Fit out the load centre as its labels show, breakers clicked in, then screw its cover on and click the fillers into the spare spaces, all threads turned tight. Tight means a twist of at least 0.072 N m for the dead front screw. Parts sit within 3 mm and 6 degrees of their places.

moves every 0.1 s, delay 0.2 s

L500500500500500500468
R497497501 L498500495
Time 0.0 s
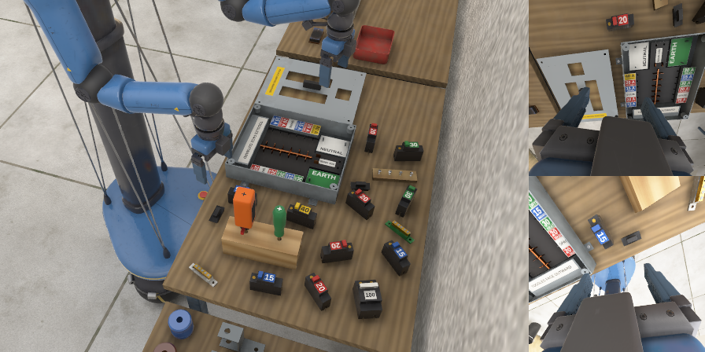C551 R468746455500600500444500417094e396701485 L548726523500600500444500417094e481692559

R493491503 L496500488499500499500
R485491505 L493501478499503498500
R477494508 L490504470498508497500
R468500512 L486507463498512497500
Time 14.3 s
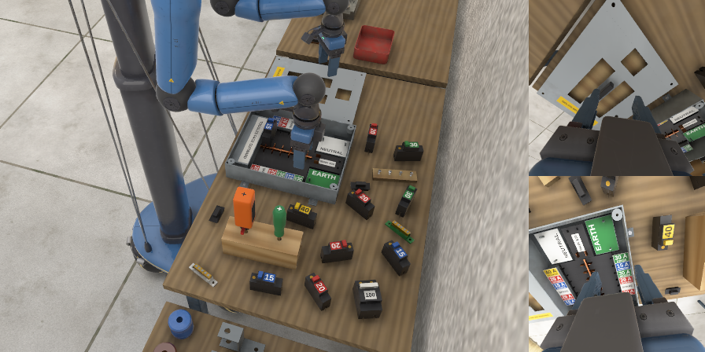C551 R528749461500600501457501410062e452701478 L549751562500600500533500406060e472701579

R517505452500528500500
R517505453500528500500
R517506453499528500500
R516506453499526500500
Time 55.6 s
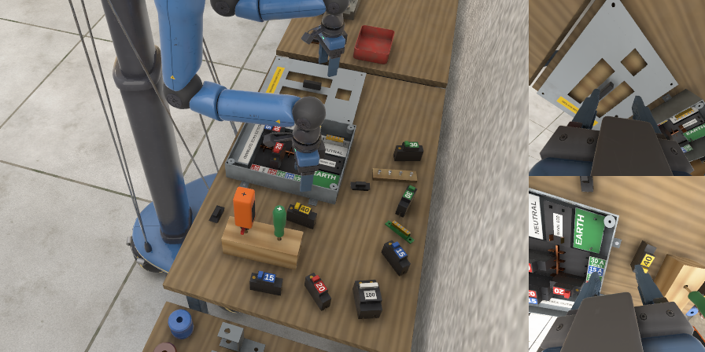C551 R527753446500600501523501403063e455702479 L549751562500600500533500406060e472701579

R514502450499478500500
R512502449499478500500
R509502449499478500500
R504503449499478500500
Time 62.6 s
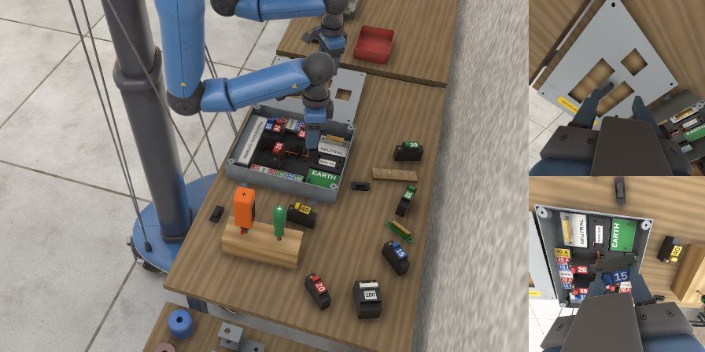C551 R529741480500600499493499400043e452701473 L549751562500600500533500406060e472701579

R484505543501513500500
R486505534501509500500
R490506524501506500500
R494506515501504500500
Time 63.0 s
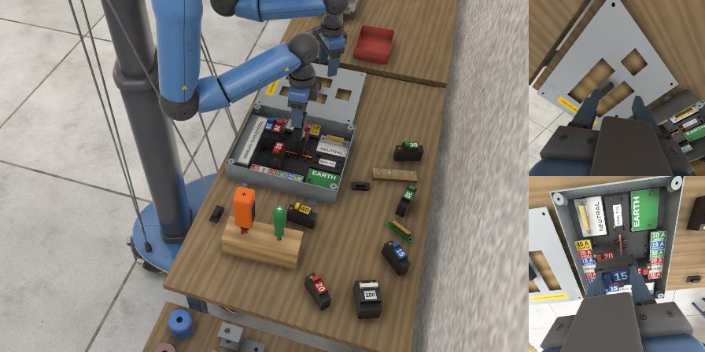C551 R522743499500600499474499403043e451701468 L549751562500600500533500406060e472701579

R497503508
R499500502500501500500
hold
R500500500
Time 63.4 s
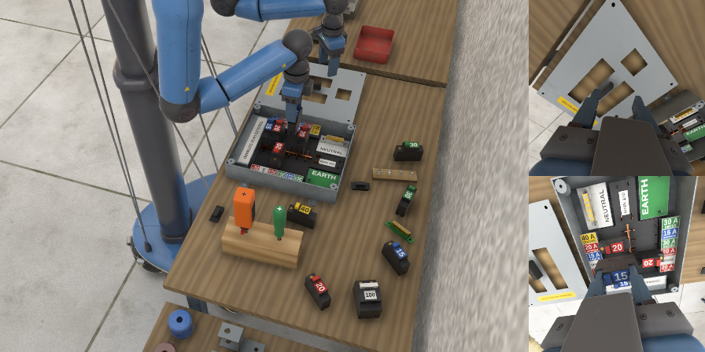C551 R520745503500600500470500405043e451701467 L549751562500600500533500406060e472701579

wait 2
R500499500
hold
R500500500
R500503500
R500507500
R500516500
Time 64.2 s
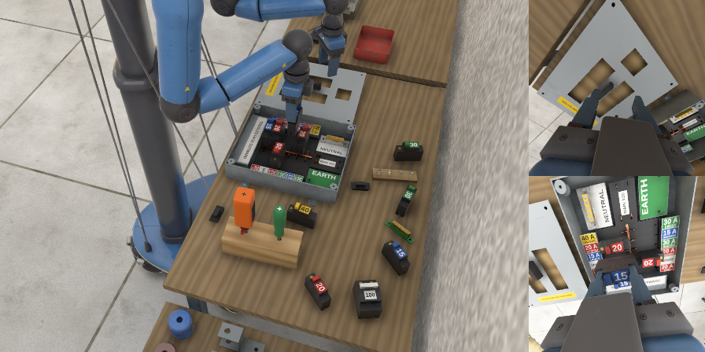C551 R521745503500600500470500405043e451701467 L549751562500600500533500406060e472701579

R500525500
R500528500
R500527500
R500521500
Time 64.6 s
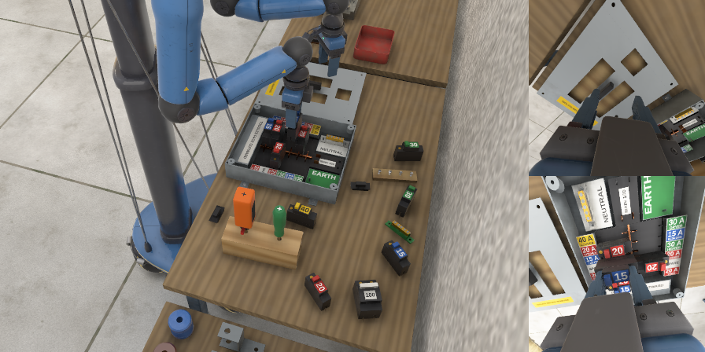C551 R521754503500600500470500405043e450701467 L549751562500600500533500406060e472701579

R500515500
R500512500
R500511500
R500510500
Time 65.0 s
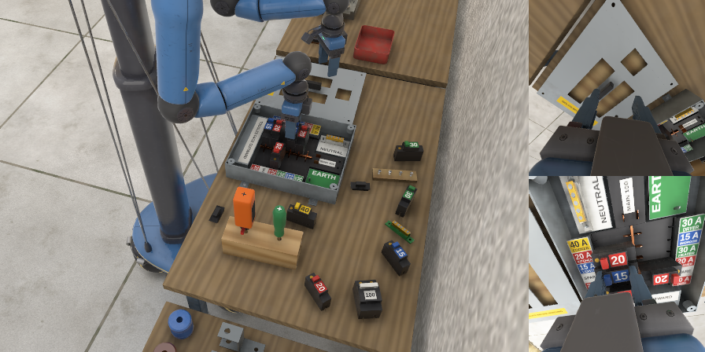C551 R521763503500600500470500405043e450701467 L549751562500600500533500406060e472701579

R500512500
R500513500
R500512500
R500506500
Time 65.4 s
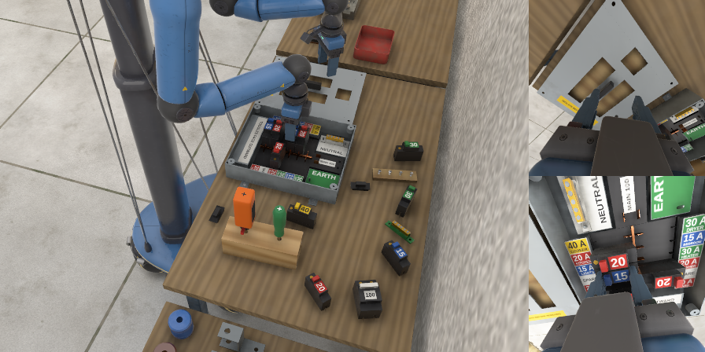C551 R521763503500600500470500405043e450701467 L549750562500600500533500406060e472701579

R500499500
R500498500
hold
hold
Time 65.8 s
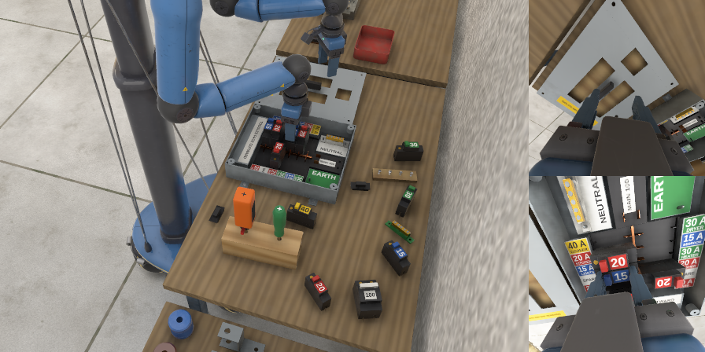C551 R521763503500600500470500405043e450701467 L549751562500600500533500406060e472702579

hold
R500498500500500500517
hold
hold
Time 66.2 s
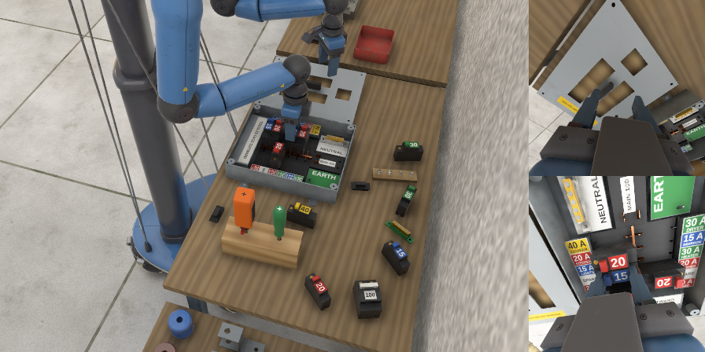C551 R521763503500600500470500405043e450701467 L549750562500600500533500406060e472701579

hold
hold
hold
R500499500
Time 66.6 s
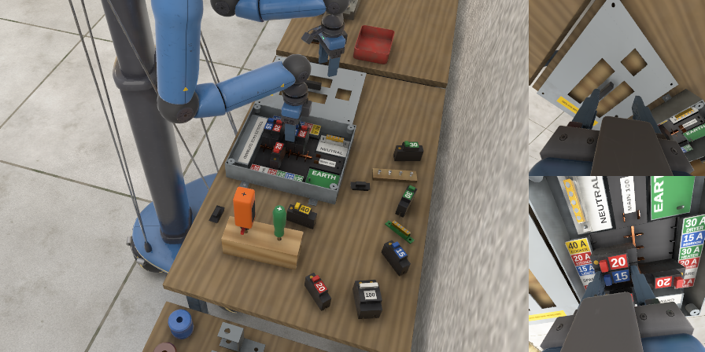C551 R521763503500600500470500405060e450701467 L549750562500600500533500406060e472701579

R500492500
R501483499500501500500
R507479493500505500500
R514480484501511499503
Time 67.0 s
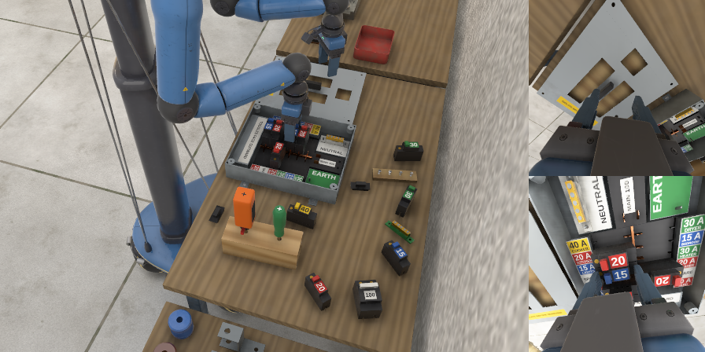C551 R521760503500600500470500405060e450701467 L549751562500600500533500406060e472701579

R518489469501518498500
R520499457501523497500
R518503450500526497500
R513504447500528498500
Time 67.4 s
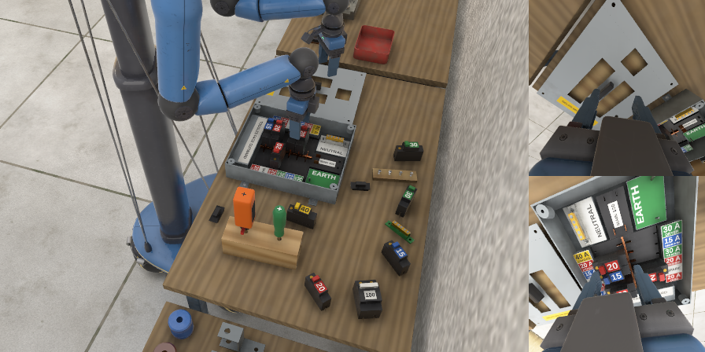C551 R527754493502600501451502413061e449701471 L549751562500600500533500406060e472701579

R509504446500529498500
R507503446499530498500
R506502446499531499500
R504502445499532499500
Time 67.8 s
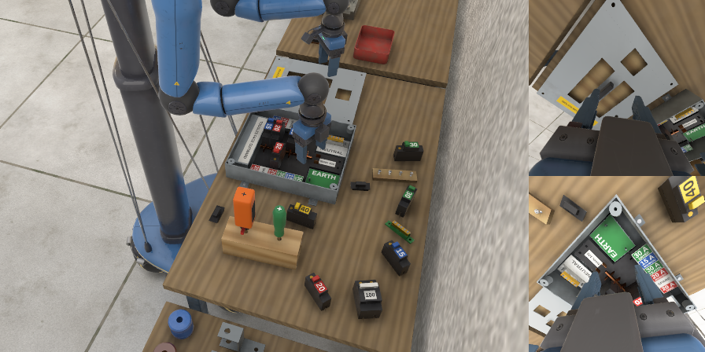C551 R533755470506600501419505442063e451701476 L549751562500600500533500406060e472701579

R502502445499532499500
R501502445500532500500
R501501445500532500500
R500501445500532500500
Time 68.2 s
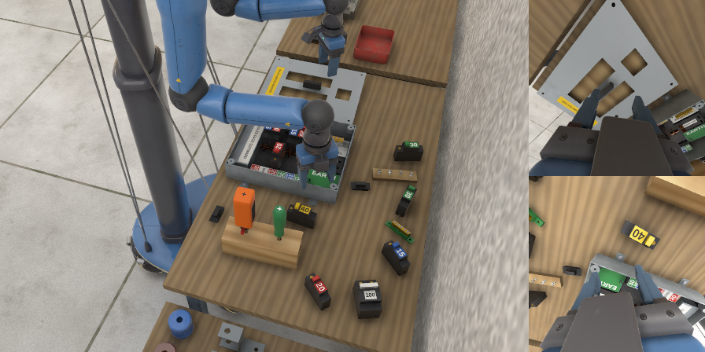C551 R535756446507600498401506487063e459702477 L549751562500600500533500406060e472701579

R498501445501532500500
R498501446501531501500
R498500446501530501500
R497500446501529501500
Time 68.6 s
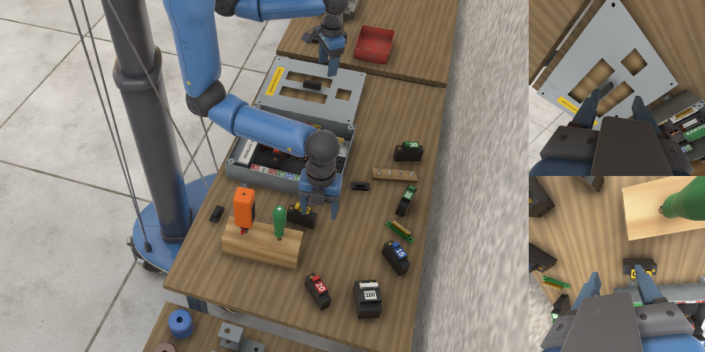C551 R535757421505600497407506535063e470702470 L549751562500600500533500406060e472701579

R497500446501528501500
R497499448501526501500
R496499455501521502500
R497499463501516502500
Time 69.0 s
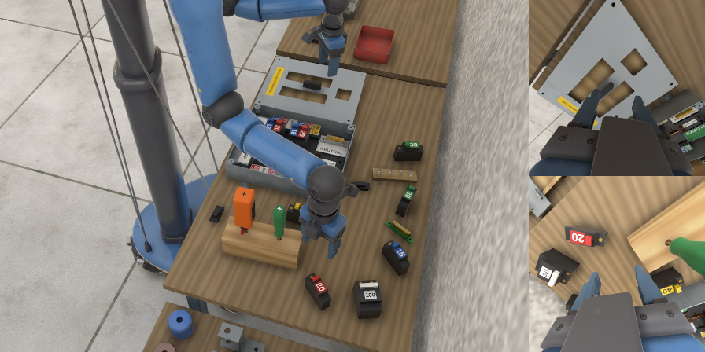C551 R534757397502600498431503572063e480699456 L549751562500600500533500406060e472701579

R498499474501512501500
R499499483500508500500
R499499492500503500500
hold
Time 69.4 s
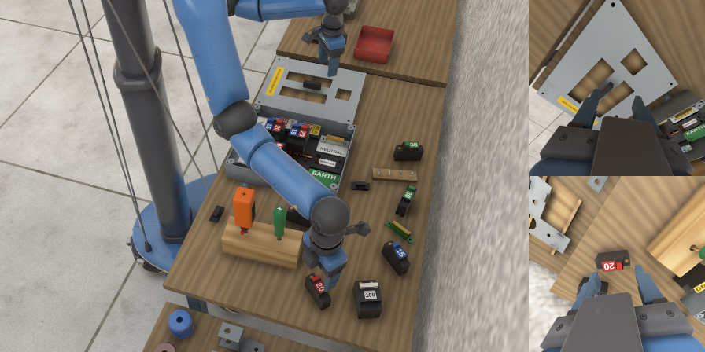C551 R532757383500600500449500586063e485695446 L549751562500600500533500406060e472701579

hold
hold
hold
R501506501500501500500
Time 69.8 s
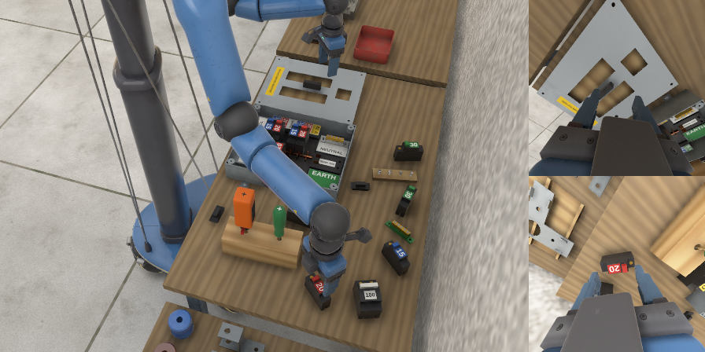C551 R532757382500600500450500587063e485695446 L549751562500600500533500406060e472701579

R501513502
R500517502
R500518501
R500516501
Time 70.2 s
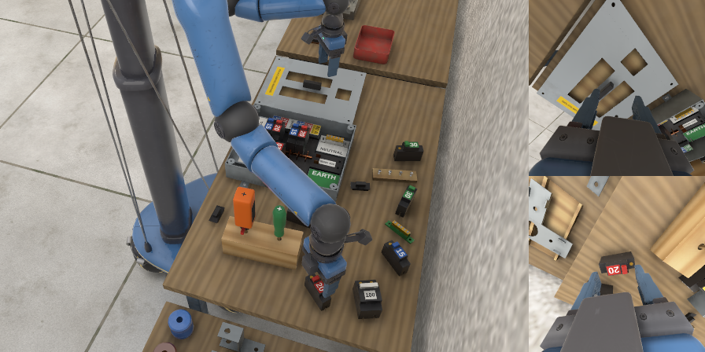C551 R532760382500600500451500587063e485695446 L549751562500600500533500406060e472701579

R500511500499500500460
R500506500499500500460
R500502500500500500460
R500501500
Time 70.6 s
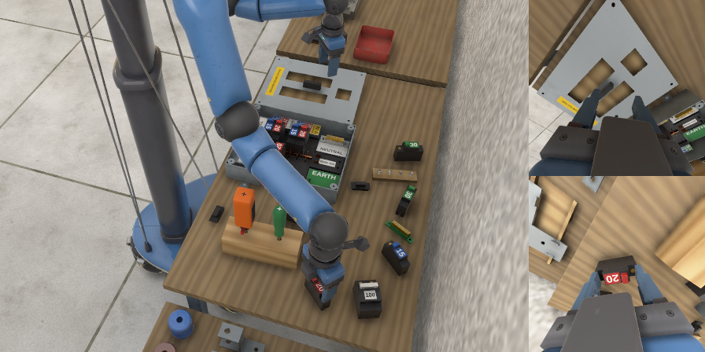C551 R532767382500600500451500587063e486695446 L549751562500600500533500406060e472701579

R500500500500500500460
R500500500500500500490
R500500500500500500490
R500500500500500500490
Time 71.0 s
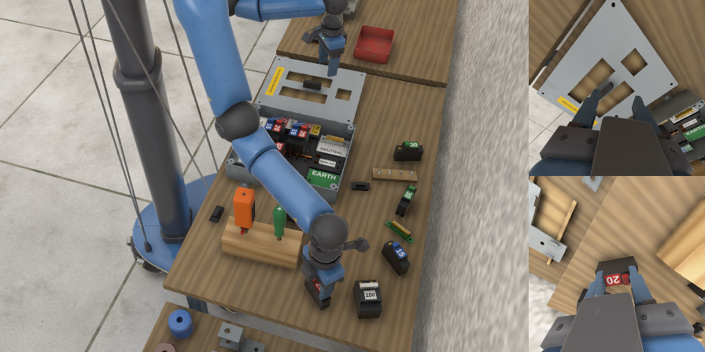C551 R533767382500600500451500587043e486695446 L549751562500600500533500406060e472701579

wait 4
R500491501
R499482502
R499472507500498500500
R498466514500495500500
R496465526500487500500
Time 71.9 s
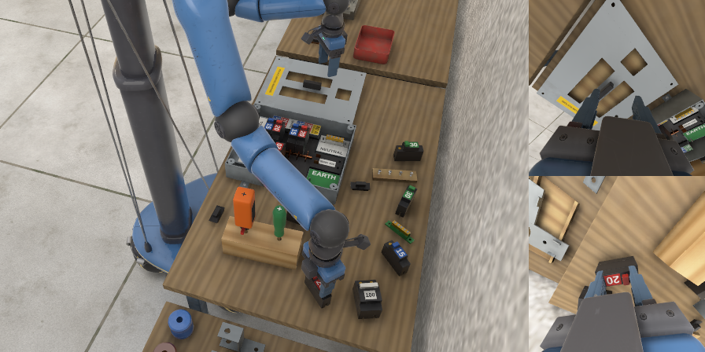C551 R532762383500600500451500587043e485696448 L549751562500600500533500406060e472701579

R495468537501479500500
R494474546501474500500
R493481550500472501500
R492487552500470501500
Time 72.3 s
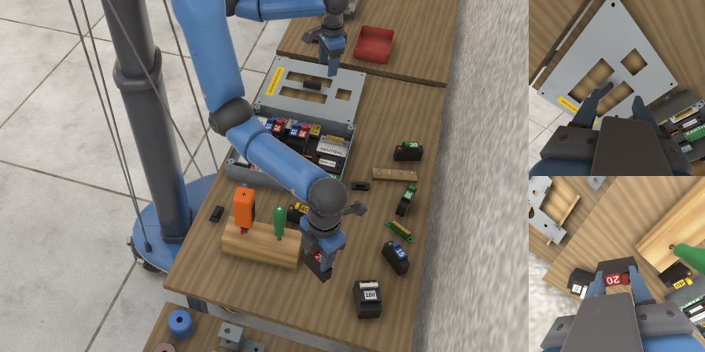C551 R531747396500600500432501573043e478700458 L549751562500600500533500406060e472701579

R491491552501468500500
R491492553501467500500
R490492553501467501500
R489493552501467501500
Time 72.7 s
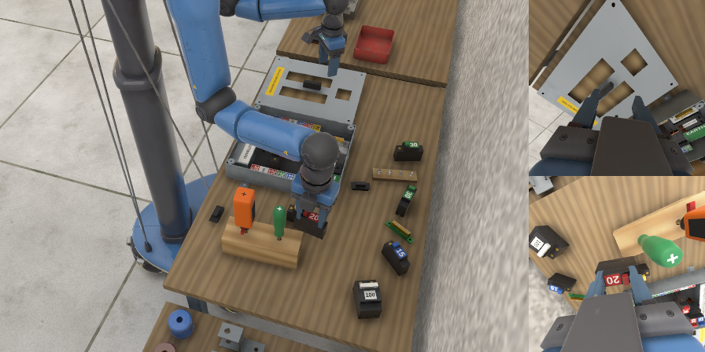C551 R527741419500600499406500534043e467702472 L549751562500600500533500406060e472701579

R489494552501467500500
R488494552501466500500
R487495552501466500500
R485496552501467500500
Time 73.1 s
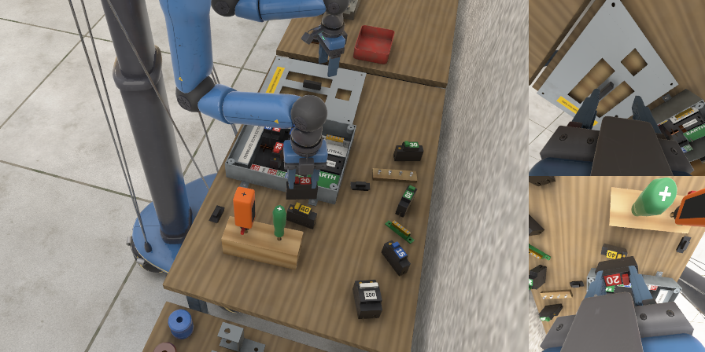C551 R522738442500600499401500484043e453701480 L549751562500600500533500406060e472701579

R484497552501468500500
R482499551501468500500
R479502550501468500500
R476506547501471500500
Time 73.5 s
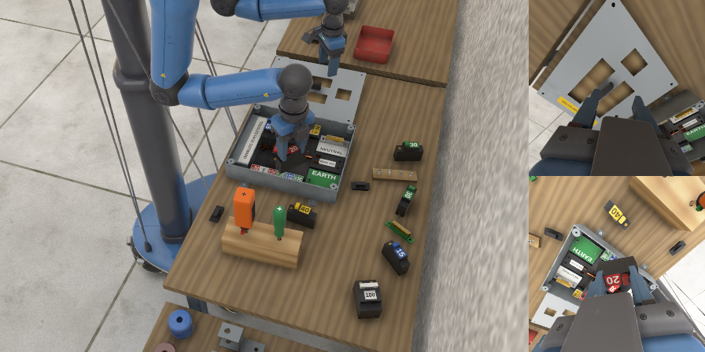C551 R515736465500600499421499438043e438698478 L549751562500600500533500406060e472701579

R474509542501473500500
R473512533501477501500
R475514522501483501500
R483514512501488500500
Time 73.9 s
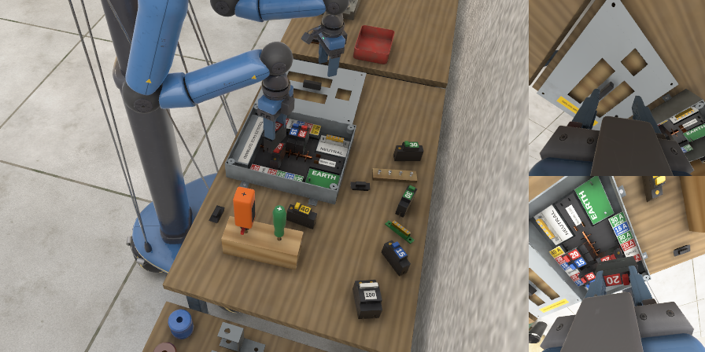C551 R504739484500600499455499411043e427694464 L549751562500600500533500406060e472701579

R490511506500492500500
R495506503
hold
hold
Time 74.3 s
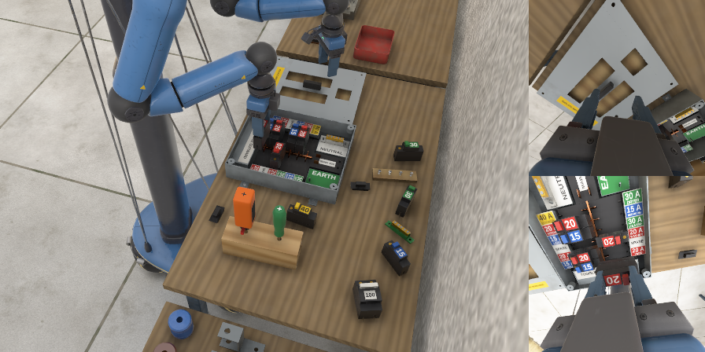C551 R498744489500600500470499405043e425691457 L549751562500600500533500406060e472701579

hold
hold
R500503500
R500508500501500500500
R500517500
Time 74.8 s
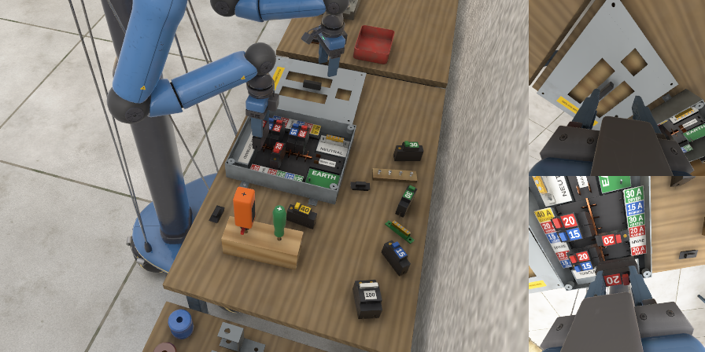C551 R498745489500600500470500405043e425691457 L549751562500600500533500406060e472701579

R500525500
R500528500
R500527500
R500521500
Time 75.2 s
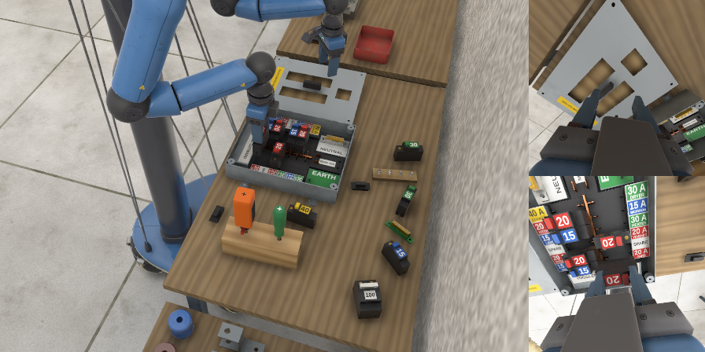C551 R498754489499600500470500405043e425691458 L549751562500600500533500406060e472701579

R500515500
R500512500
R500511501
R500510500
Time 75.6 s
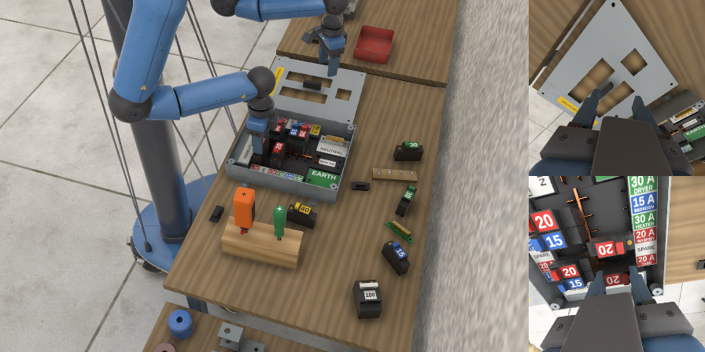C551 R498763489499600500470500405043e425692458 L549751562500600500533500406060e472701579

R500512500
R500513500
R500512500
R500506500
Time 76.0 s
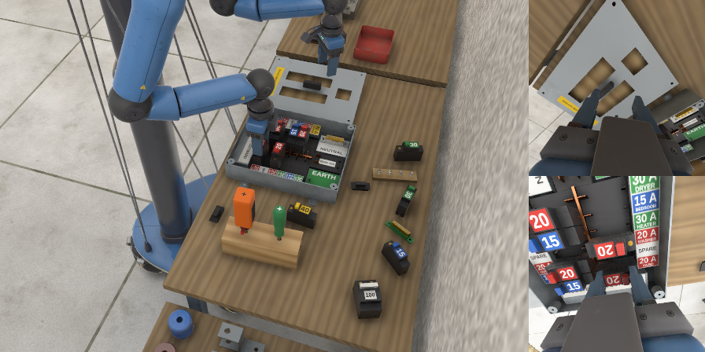C551 R498763489500600500470500405043e426692458 L549750562500600500533500406060e472701579

R500500500
R500498500
R500498500500499500500
hold
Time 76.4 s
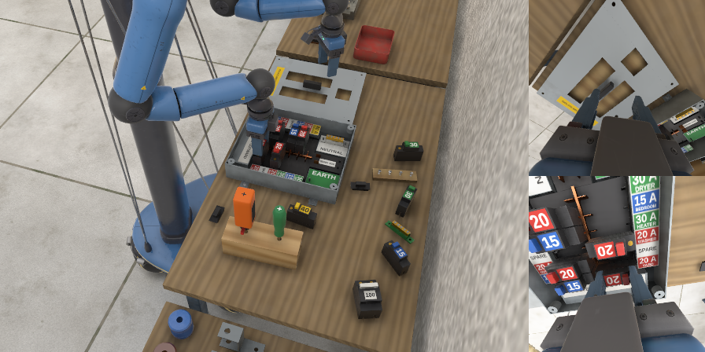C551 R498763489500600500470500405043e425692457 L549751562500600500533500406060e472702579

hold
R501498500500500500517
hold
hold
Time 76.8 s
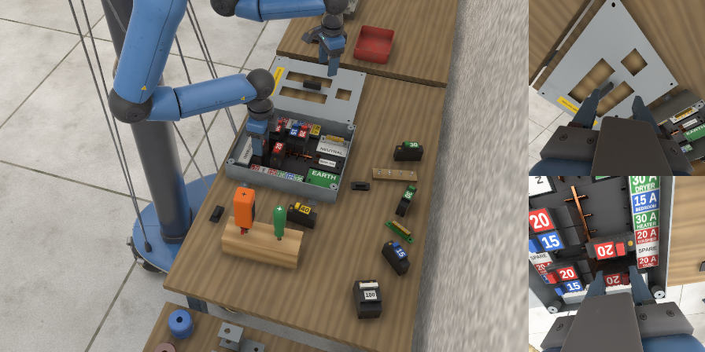C551 R498763489500600500470500405043e425692457 L549750562500600500533500406060e472701579

hold
hold
hold
R499499500
R499492500
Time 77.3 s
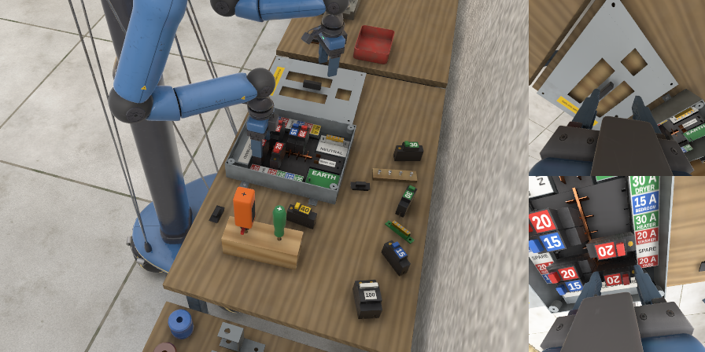C551 R498763489500600500470500405060e425692458 L549751562500600500533500406060e472701579

R500485499
R506481492500500499500
R512480483500500498503
R520486472500500497500
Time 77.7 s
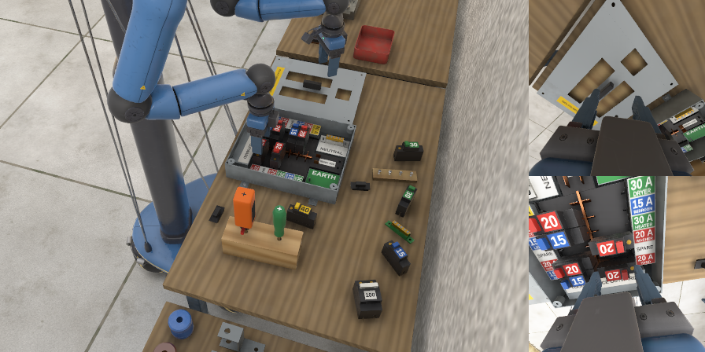C551 R499757487501600500470501405060e424691459 L549751562500600500533500406060e472701579

R527495463500500497500
R530500458499500498500
R530502456498500498500
R531503455497500498500
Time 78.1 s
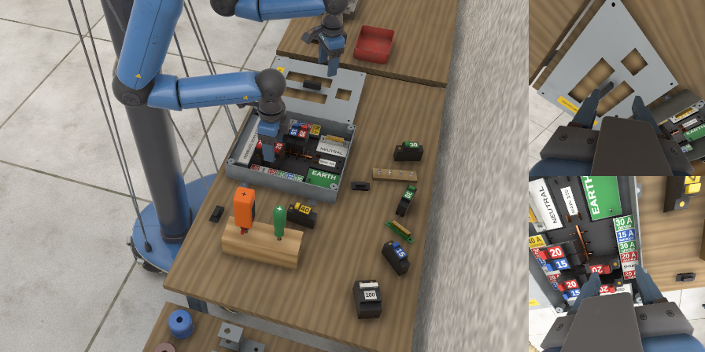C551 R510754473505600501470502405063e427694477 L549750562500600500533500406060e472701579

R530503455497499498500
R529502455
R529503456498499499500
R528503456497497500500
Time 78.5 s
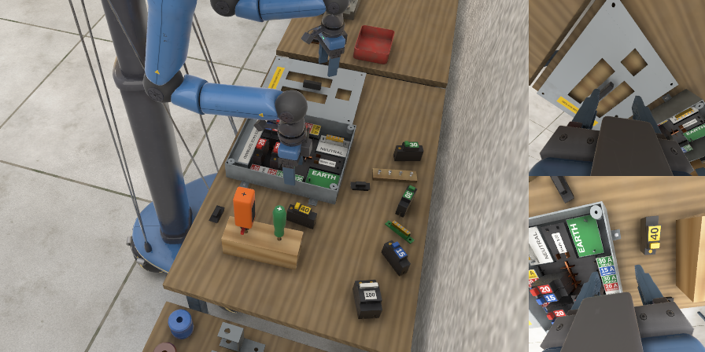C551 R523755453507600499471501404063e444700482 L549751562500600500533500406060e472701579

R528502456497495500500
R528502456498494500500
R527502456498493501500
R526502455499493501500
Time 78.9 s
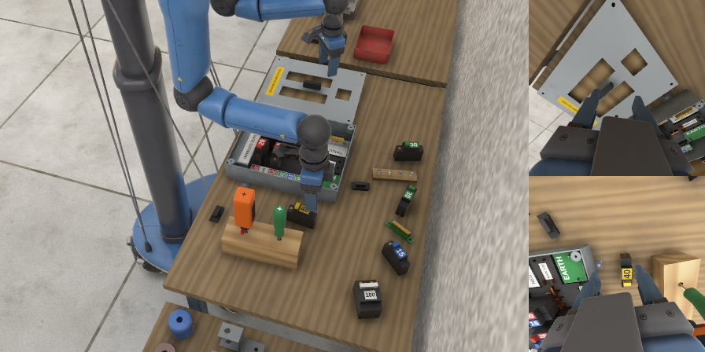C551 R536756433508600496477498403063e462702476 L549751562500600500533500406060e472701579

R525502455499493501500
R524501455499492502500
R524501455499492502500
R523500454500493502500
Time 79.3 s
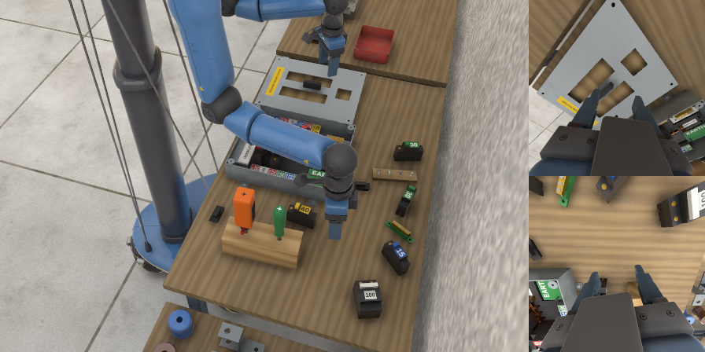C551 R547757413506600496489497401063e480700463 L549751562500600500533500406060e472701579

R521500454501493502500
R519499454501493502500
R516499456501494502500
R512498462501495501500
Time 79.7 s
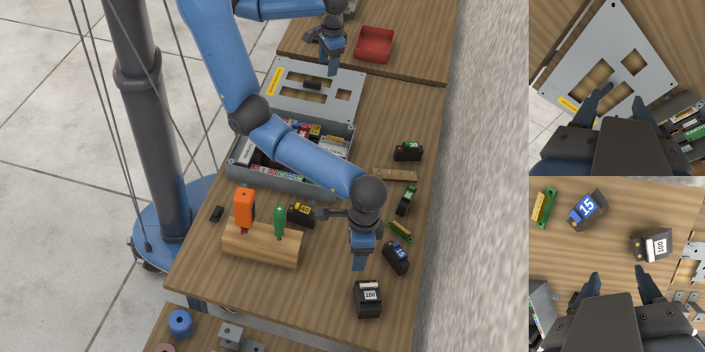C551 R557758393503600498500498400063e496692447 L549751562500600500533500406060e472701579

R508497470501496501500
R504498479
R502498487500499501500
R501499494
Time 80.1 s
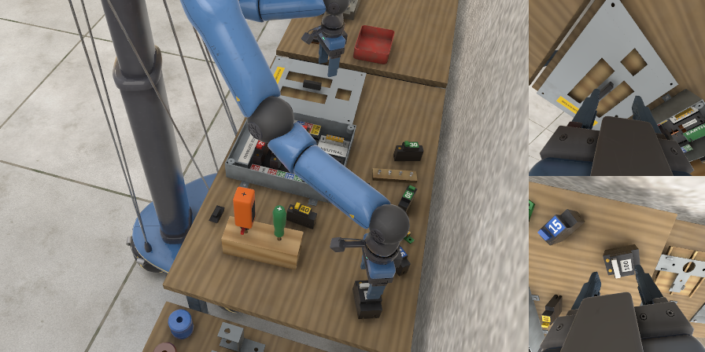C551 R561757379501600500506500400063e505682434 L549751562500600500533500406060e472701579

hold
hold
hold
R499506501
R499512502
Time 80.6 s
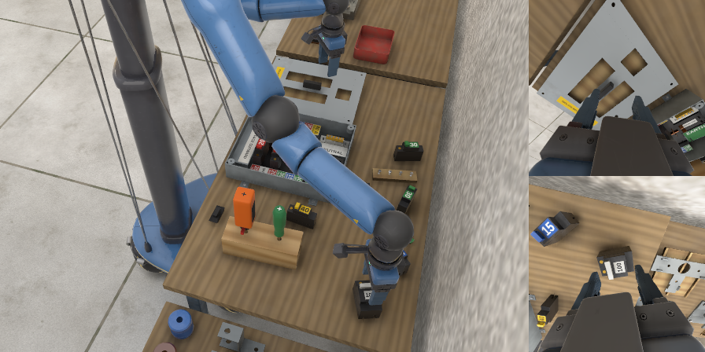C551 R561757377500600500507500400063e506680432 L549751562500600500533500406060e472701579

R500516501
R500518500
R500516500
R500511500500500500460
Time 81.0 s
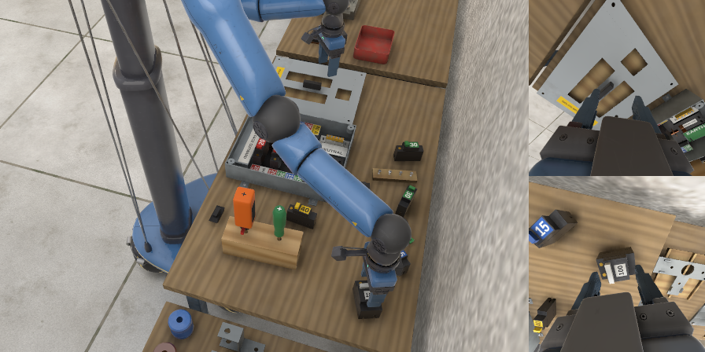C551 R561762377500600500507500400063e508678431 L549751562500600500533500406060e472701579

R500506500500500500460
R499502500500500500460
R500500500499500500460
R500500500499500500460
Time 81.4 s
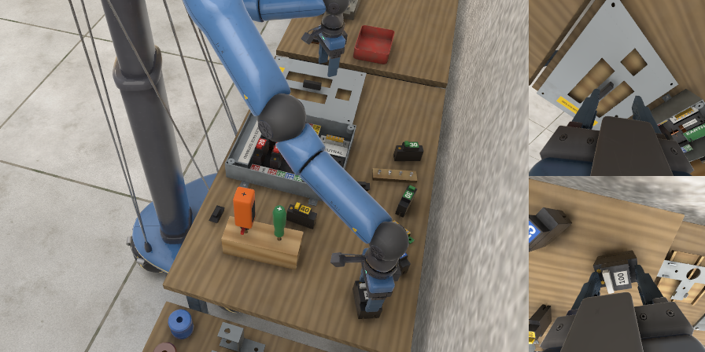C551 R561767377500600500507500400050e510676429 L549751562500600500533500406060e472701579

R500500500500500500490
R500500500500500500490
R500500500500500500490
hold
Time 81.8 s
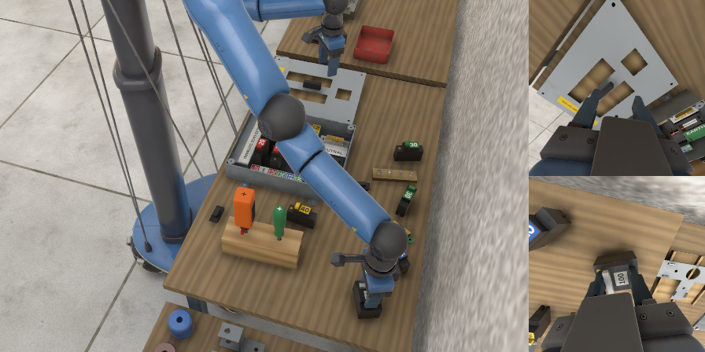C551 R561767377500600500507500400043e509676429 L549751562500600500533500406060e472701579

hold
hold
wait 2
R500492501500502500500
R500482502500504500500
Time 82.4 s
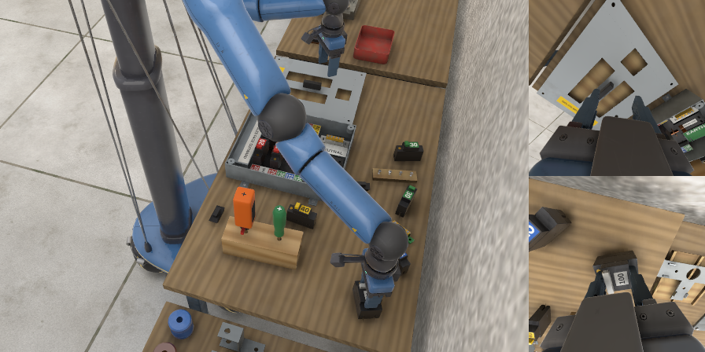C551 R561767377500600500507500400043e509676429 L549751562500600500533500406060e472701579

R500473505500508500500
R498467510500512500500
R496465522500516500500
R495467533500519500500
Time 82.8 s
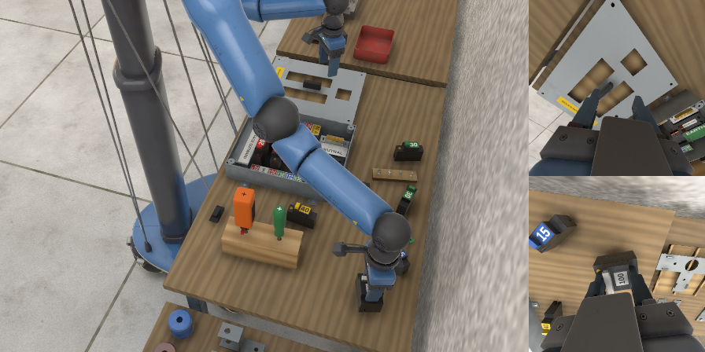C551 R561757380500600500495500400043e505683435 L549751562500600500533500406060e472701579

R495475542500522500500
R494483547500523500500
R493490549500524500500
R493495551501525500500
